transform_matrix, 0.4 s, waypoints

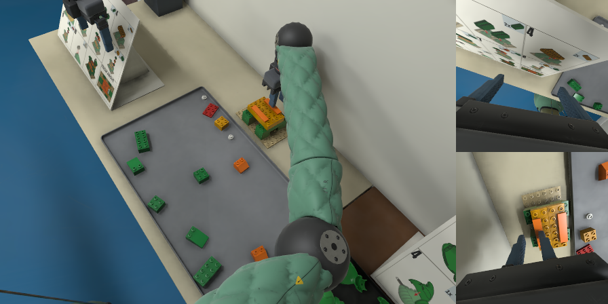R 966 44 867, -1 0 -100, -99 16 1, 28. L 671 465 997, 0 0 -100, 0 -100 0, 110. Camera 383 -284 1594, 41 35 -84, 71 -70 5
right matrix: -0.157 -0.988 -0.006 0.966 -0.988 0.157 0.001 0.044 0.000 0.006 -1.000 0.867; gripper: 0.028
left matrix: 1.000 0.000 -0.002 0.671 0.000 -1.000 -0.001 0.465 -0.002 0.001 -1.000 0.997; gripper: 0.110

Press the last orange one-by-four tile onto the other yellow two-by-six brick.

right matrix: -0.157 -0.988 -0.004 0.968 -0.988 0.157 0.001 0.044 0.000 0.004 -1.000 0.855
left matrix: 1.000 0.000 -0.003 0.670 0.000 -1.000 -0.002 0.465 -0.003 0.002 -1.000 0.997
